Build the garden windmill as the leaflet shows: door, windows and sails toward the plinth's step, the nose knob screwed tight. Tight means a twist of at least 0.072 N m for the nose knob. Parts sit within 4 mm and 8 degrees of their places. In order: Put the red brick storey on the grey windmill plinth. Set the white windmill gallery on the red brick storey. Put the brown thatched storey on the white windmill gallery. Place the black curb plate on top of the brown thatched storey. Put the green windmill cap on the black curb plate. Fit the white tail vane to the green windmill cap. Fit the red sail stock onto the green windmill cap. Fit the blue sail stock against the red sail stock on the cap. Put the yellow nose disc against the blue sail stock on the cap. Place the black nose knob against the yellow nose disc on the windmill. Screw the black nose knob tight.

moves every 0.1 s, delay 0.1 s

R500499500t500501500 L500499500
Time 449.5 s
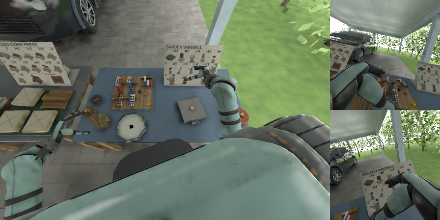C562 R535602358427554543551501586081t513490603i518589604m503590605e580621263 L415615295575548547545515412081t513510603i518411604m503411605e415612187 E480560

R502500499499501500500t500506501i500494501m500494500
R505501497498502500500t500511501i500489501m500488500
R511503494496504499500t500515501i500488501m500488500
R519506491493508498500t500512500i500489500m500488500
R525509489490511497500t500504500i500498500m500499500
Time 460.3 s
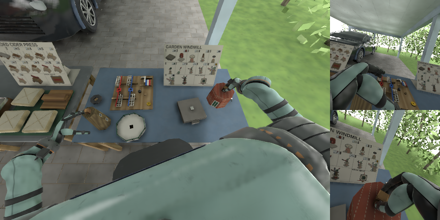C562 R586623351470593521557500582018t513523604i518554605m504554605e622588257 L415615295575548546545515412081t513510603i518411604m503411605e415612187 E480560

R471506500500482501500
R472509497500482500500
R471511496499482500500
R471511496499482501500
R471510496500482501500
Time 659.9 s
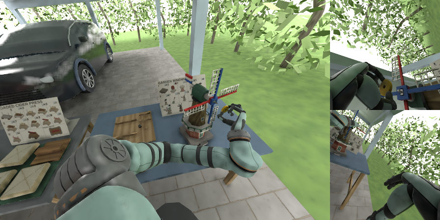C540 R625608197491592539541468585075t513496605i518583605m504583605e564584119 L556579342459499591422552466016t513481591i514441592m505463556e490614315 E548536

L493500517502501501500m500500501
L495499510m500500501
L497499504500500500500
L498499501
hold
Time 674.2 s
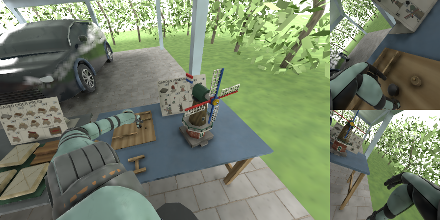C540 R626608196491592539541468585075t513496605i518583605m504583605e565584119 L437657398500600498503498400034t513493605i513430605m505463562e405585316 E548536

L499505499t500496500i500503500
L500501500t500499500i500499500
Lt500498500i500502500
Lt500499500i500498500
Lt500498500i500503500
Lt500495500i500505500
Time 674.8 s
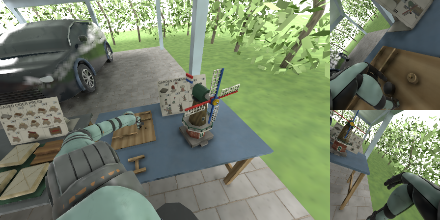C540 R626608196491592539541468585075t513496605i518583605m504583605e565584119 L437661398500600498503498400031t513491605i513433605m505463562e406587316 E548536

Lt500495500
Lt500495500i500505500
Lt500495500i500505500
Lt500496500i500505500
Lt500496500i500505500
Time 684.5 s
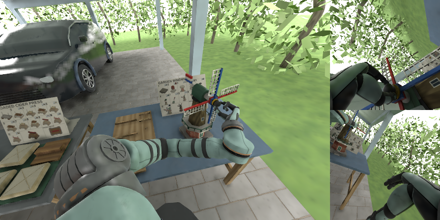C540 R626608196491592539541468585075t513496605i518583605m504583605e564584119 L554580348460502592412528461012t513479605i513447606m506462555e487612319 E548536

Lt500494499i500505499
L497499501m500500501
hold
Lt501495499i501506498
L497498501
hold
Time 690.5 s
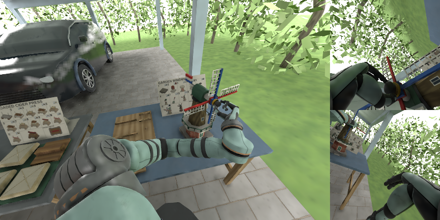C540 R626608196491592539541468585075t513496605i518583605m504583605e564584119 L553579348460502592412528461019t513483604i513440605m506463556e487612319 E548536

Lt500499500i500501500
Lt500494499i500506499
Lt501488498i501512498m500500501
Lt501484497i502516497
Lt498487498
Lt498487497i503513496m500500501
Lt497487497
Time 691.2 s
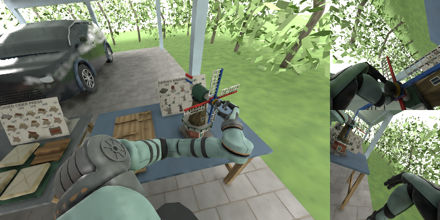C540 R626608196491592539541468585075t513496605i518583605m504583605e564584119 L553579348460502592412528461011t512478604i513445605m506463557e487612319 E548536

Lt498486497i504514496
Lt498485497i504514496
Li504514496
Lt500484498i502515496
Li500515496
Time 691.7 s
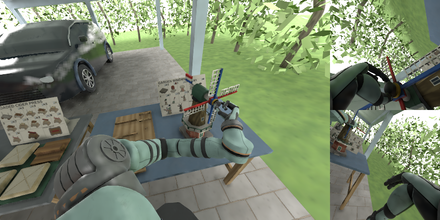C540 R626608196491592539541468585075t513496605i518583605m504583605e564584119 L553579348460502592412528461009t505476604i519446606m506463558e487612319 E548536

Lt503485498i498515496
Lt498499500i503502500
Lt496502500i504499499
Lt497504500i504497499
Lt501505500i500495499
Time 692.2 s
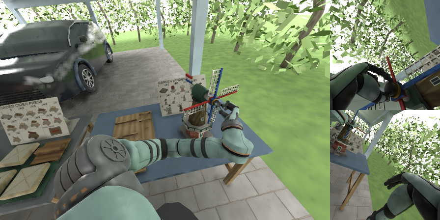C540 R626608196491592539541468585075t513496605i518583605m504583605e564584119 L553579348460502592412528461004t499473604i526450606m506463558e486612319 E548536

Lt507507500i493493500
Lt513507500i488493500
Lt513506500i487495500
Lt509500500i491501500
Lt505492499i497509499
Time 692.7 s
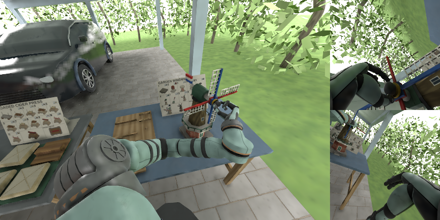C540 R626608196491592539541468585075t513496605i518583605m504583605e564584119 L553579348460502592412528461017t508481604i517441605m506463558e487612319 E548536

Lt502485497i500515497
Lt499486497i502515497
Lt498487497
Lt498487497i503513496
Lt498486497i503513496
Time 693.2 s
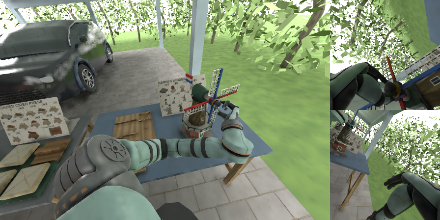C540 R626608196491592539541468585075t513496605i518583605m504583605e564584119 L553579348460502592412528461011t511478604i513445605m506463558e487612319 E548536

Li504514496
Lt499484497
Li502514496
Lt502484498i501515496
Lt503485498
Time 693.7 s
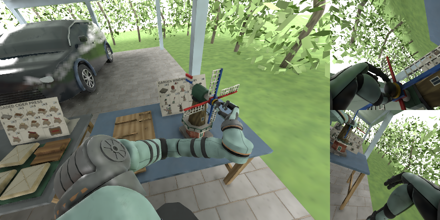C540 R626608196491592539541468585075t513496605i518583605m504583605e564584119 L553579348460502592412528461008t504476604i519447606m506463558e487612319 E548536

Lt497498500i503503499
Lt497501500i504500499
Lt496503500i504498499
Lt499504500i502497500
Lt504506500i496494500
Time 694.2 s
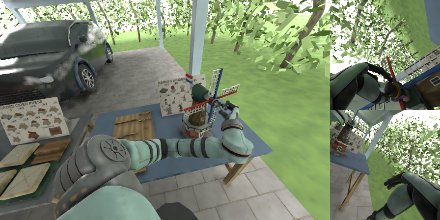C540 R626608196491592539541468585075t513496605i518583605m504583605e564584119 L553579348460502592412528461006t498474604i527449605m506463558e487612319 E548536

Lt511507500i490493500
Lt514506500i486494500
Lt511502500i489498500
Lt506495499i494506499
Lt503488498i499513498
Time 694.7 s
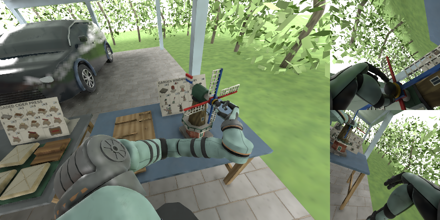C540 R626608196491592539541468585075t513496605i518583605m504583605e564584119 L553579348460502592412528461017t510481604i515441605m506463558e487612319 E548536

Lt502485497i501515497
Lt499487497i502513497
Lt498487497i503513496
Li504513496
Lt498486497i504514496
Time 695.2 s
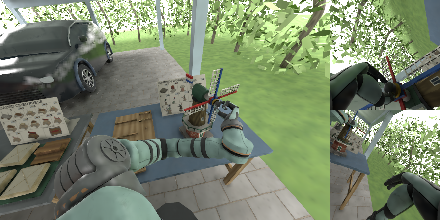C540 R626608196491592539541468585075t513496605i518583605m504583605e564584119 L553579348460502592412528461011t511478604i513445605m506463558e487612319 E548536

Lt498485497i503514496
Lt499484498i502514496
Lt500484498i501515496
Lt502484498
L498498501
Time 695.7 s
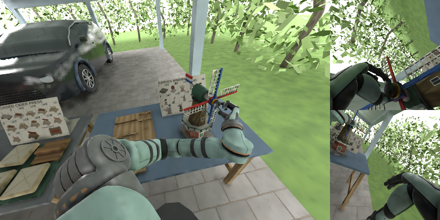C540 R626608196491592539541468585075t513496605i518583605m504583605e564584119 L553579348460502592412528461008t503475604i521448606m506463558e486612319 E548536

Lt497499500i504502500
Lt495501500i505499500
Lt496503500
Lt501505499i499495499
Lt508507499i492493499
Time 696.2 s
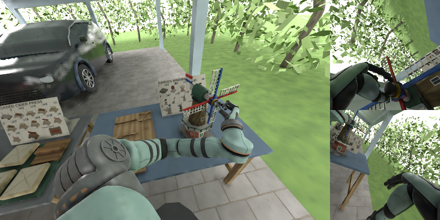C540 R626608196491592539541468585075t513496605i518583605m504583605e564584119 L553579348460502592412528461007t497475605i527448606m506463558e486612319 E548536

Lt513507500i487493500
Lt513504500i488496500
Lt509498500i493503500
Lt505490498i498510498
Lt502485497i500515497
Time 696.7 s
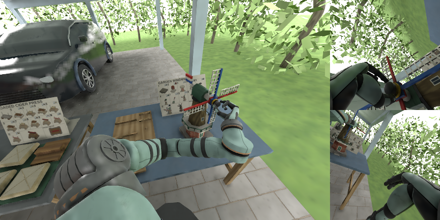C540 R626608196491592539541468585075t513496605i518583605m504583605e564584119 L553579348460502592412528461017t510481604i515441606m506463558e486612319 E548536

Lt499486497i502514496
Lt498487497
Lt498487497
Lt498487497i503513496
Lt499486497i504514496
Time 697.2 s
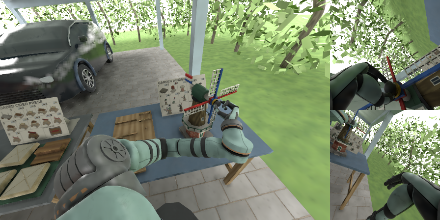C540 R626608196491592539541468585075t513496605i518583605m504583605e564584119 L553579348460502592412528461011t509478604i514445605m506463558e486612319 E548536

Lt499485497
Lt500484498i503515496
Li500515496
Lt503485498i499515496
Lt498498500i503502500
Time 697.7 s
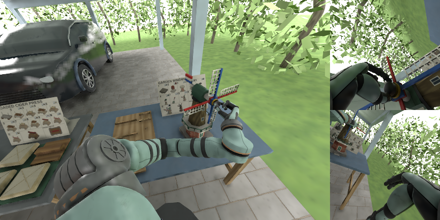C540 R626608196491592539541468585075t513496605i518583605m504583605e564584119 L553579348460502592412528461006t502474604i523449606m506463558e486612319 E548536

Lt496501500i504500499
Lt496503500i504498499
Lt499504500i500496500
Lt506507500i495493500
Lt512508500i489493500
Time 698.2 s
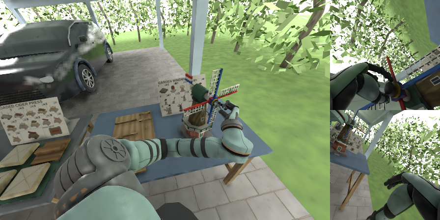C540 R626608196491592539541468585075t513496605i518583605m504583605e564584119 L553579348460502592412528461006t497474604i527449605m506463558e486612319 E548536

Lt514506500i487495500
Lt510501500i490500500
Lt505493499i495507499
Lt503486497i500514497
Lt502485497i502514497
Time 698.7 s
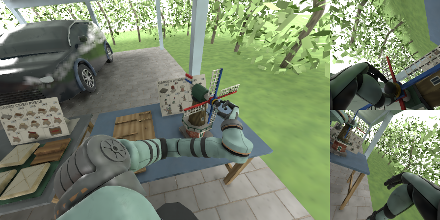C540 R626608196491592539541468585075t513496605i518583605m504583605e564584119 L553579348460502592412528461015t512480604i513443605m506463558e486612319 E548536

Lt498487497i502513497
Lt498487497
Lt497487497i503513496
Lt498486497i504514496
Lt498485497i504514496
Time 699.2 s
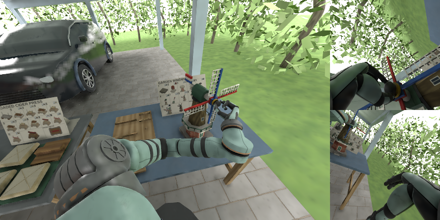C540 R626608196491592539541468585075t513496605i518583605m504583605e564584119 L553579348460502592412528461011t509477604i514446606m506463558e486612319 E548536

Lt500485497i503515495
Lt501484498i501515496
hold
Li498514496
Lt497500500i503501499
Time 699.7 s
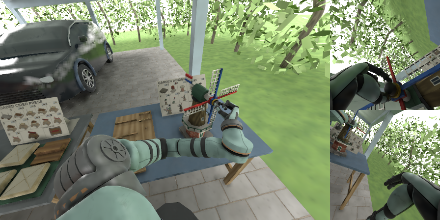C540 R626608196491592539541468585075t513496605i518583605m504583605e564584119 L553579348460502592412528461005t502474604i523449606m506463558e486612319 E548536

Lt496503500i505498499
Lt497505500i502497499
Lt503507500i498494500
Lt510508500i491493500
Lt514507500i487493500
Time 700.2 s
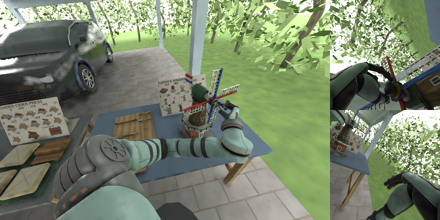C540 R626608196491592539541468585075t513496605i518583605m504583605e564584119 L553579348460502592412528461008t498476604i527447605m506463558e486612319 E548536

Lt512503500i488497500
Lt507496499i493504499
Lt503489498i498512498
Lt502485497i501515497
Lt498487497i502514497
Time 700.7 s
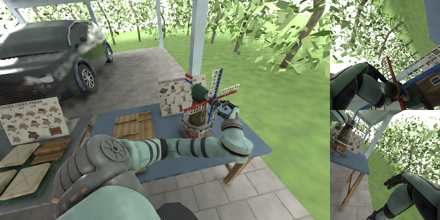C540 R626608196491592539541468585075t513496605i518583605m504583605e564584119 L553579348460502592412528461013t512479604i513444605m506463558e487612319 E548536

Lt498487497i503513497
Lt498487497
Lt499486497i504513496
Lt499486497i504514496
Lt499485498
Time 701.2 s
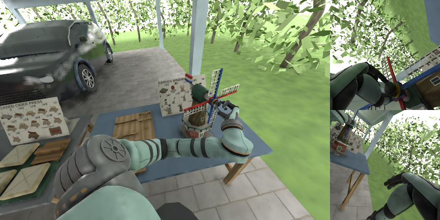C540 R626608196491592539541468585075t513496605i518583605m504583605e564584119 L553579348460502592412528461010t508477604i515446605m506463558e486612319 E548536

Lt501485498i502515496
Lt502485498
Lt504485498i499514496
Lt498499500i503502500
Lt496502500i504499500
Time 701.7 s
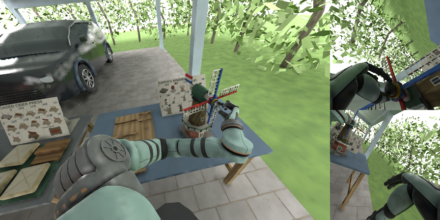C540 R626608196491592539541468585075t513496605i518583605m504583605e564584119 L553579348460502592412528461004t501472604i524449606m506463558e486612319 E548536

Lt496504500i503498499
Lt500505500i499496499
Lt507507500i494493500
Lt513508500i488493500
Lt514506500i488495500
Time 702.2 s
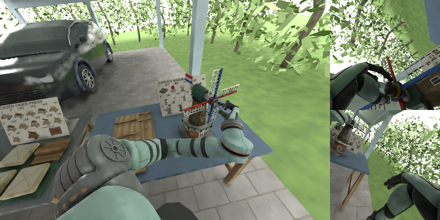C540 R626608196491592539541468585075t513496605i518583605m504583605e564584119 L553579348460502592412528461010t499477604i525446605m506463558e486612319 E548536

Lt509500500i491501500
Lt505492499i497509499
Lt502485497i500514497
Lt499486497i502514497
Lt498487497
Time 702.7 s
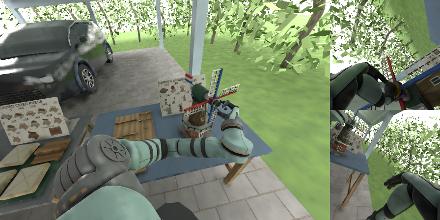C540 R626608196491592539541468585075t513496605i518583605m504583605e564584119 L553579348460502592412528461012t512479604i513445605m506463558e487612319 E548536

Lt498487497i503513496
Lt498486497
Lt498485497i503514496
Lt499484497i503514496
Lt500484497
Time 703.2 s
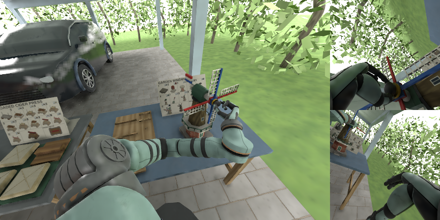C540 R626608196491592539541468585075t513496605i518583605m504583605e564584119 L553579348460502592412528461011t507478604i516446605m506463558e486612319 E548536

Lt501484498i501515496
Lt502484498
Lt497497500i503503500
Lt496500500i504500500
Lt496502500i505499499
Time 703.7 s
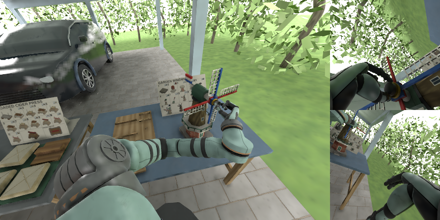C540 R626608196491592539541468585075t513496605i518583605m504583605e564584119 L553579348460502592412528461005t501473604i524449606m506463558e486612319 E548536

Lt499503500i502497499
Lt504506500i496494500
Lt510508500i489493500
Lt513507500i486494500
Lt511502499i489499499
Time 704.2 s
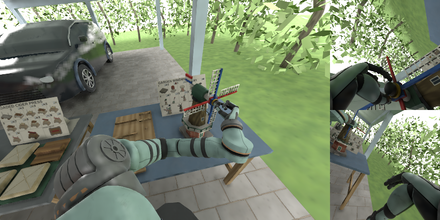C540 R626608196491592539541468585075t513496605i518583605m504583605e564584119 L553579348460502592412528461013t502478605i523444606m506463558e486612319 E548536

Lt507495499i495506499
Lt503488498i499513498
Lt502485497i501515497
Lt499487497i502513497
Lt499487497i503513496
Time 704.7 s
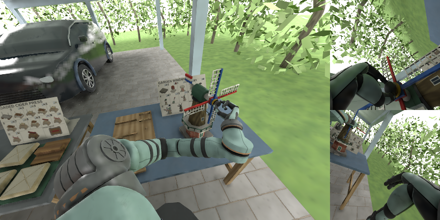C540 R626608196491592539541468585075t513496605i518583605m504583605e564584119 L553579348460502592412528461012t512479604i513445605m506463558e487612319 E548536

Lt498487497i504513496
Lt498486497
Lt499485497i504514496
Lt500484498
Lt501484498i502515496
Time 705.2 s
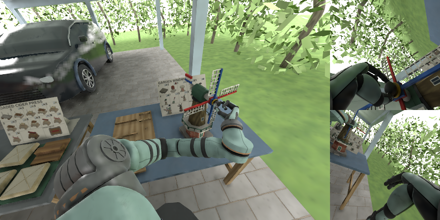C540 R626608196491592539541468585075t513496605i518583605m504583605e564584119 L553579348460502592412528461010t506477604i517446606m506463558e486612319 E548536

Lt502484498
Li498515496
Lt497500500i503501500
Lt496503500i505499499
Lt497504500i503497499
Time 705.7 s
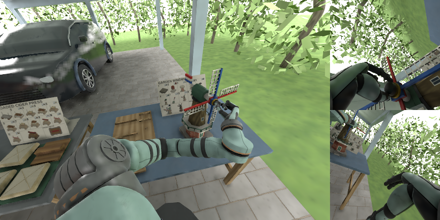C540 R626608196491592539541468585075t513496605i518583605m504583605e564584119 L553579348460502592412528461003t500472604i524450606m506463558e486612319 E548536

Lt501506500i498495500
Lt508508500i492493500
Lt513507500i487493500
Lt513504500i488497500
Lt509498499i493502499
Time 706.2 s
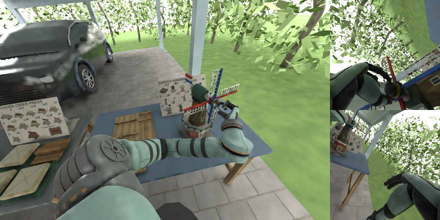C540 R626608196491592539541468585075t513496605i518583605m504583605e564584119 L553579348460502592412528461015t504480604i521443605m506463558e486612319 E548536

Lt505490498i498510498
Lt502485497i500515497
Lt498486497i501514497
Li502513497
Lt498487497i503513496
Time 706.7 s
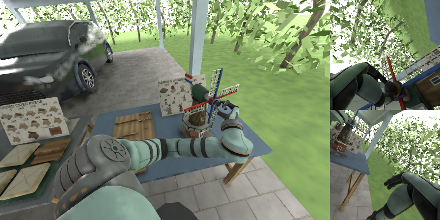C540 R626608196491592539541468585075t513496605i518583605m504583605e564584119 L553579348460502592412528461011t512478604i513445605m506463558e487612319 E548536

Lt499486497i504513496
Lt499486497i504514496
Lt499485497i504514496
Lt500484498i502515496
Lt501484498
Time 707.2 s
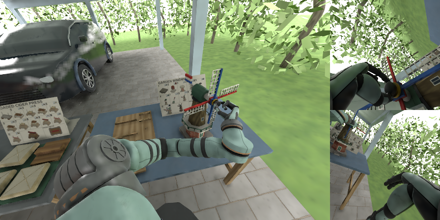C540 R626608196491592539541468585075t513496605i518583605m504583605e564584119 L553579348460502592412528461009t505476604i519447606m506463558e486612319 E548536

Li499515496
Lt497498500i503503500
Lt496501500i504500499
Lt496503500i504498499
Lt500505500i501496499
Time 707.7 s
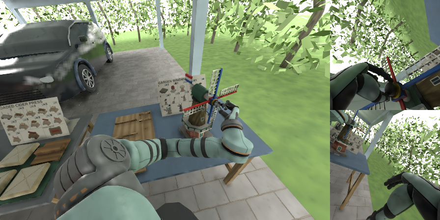C540 R626608196491592539541468585075t513496605i518583605m504583605e564584119 L553579348460502592412528461003t499472604i525450606m506463558e486612319 E548536

Lt506507500i495493500
Lt512508500i489492500
Lt514506500i487494500
Lt510501500i490500500
Lt506493499i495508499
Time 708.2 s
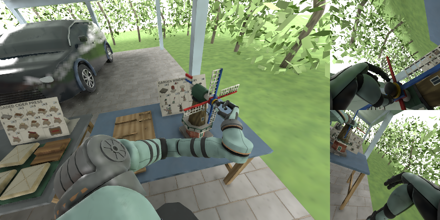C540 R626608196491592539541468585075t513496605i518583605m504583605e564584119 L553579348460502592412528461015t505480604i520442605m506463558e486612319 E548536

Lt503487498i500514498
Lt502485497i502515497
Lt498487497
Lt498487497
Lt497486497i503513496
